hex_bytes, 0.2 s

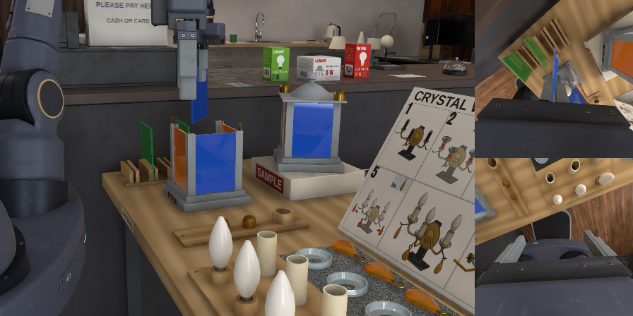R -68 88 715, 0 100 0, 12 0 -99, 110. L -85 131 1231, 0 100 0, 96 0 -28, 4. Base. Camera 382, 0 26 97, 100 -2 0

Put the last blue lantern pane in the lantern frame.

8008008008008008000006D487670B7FD800B89FFF800800800
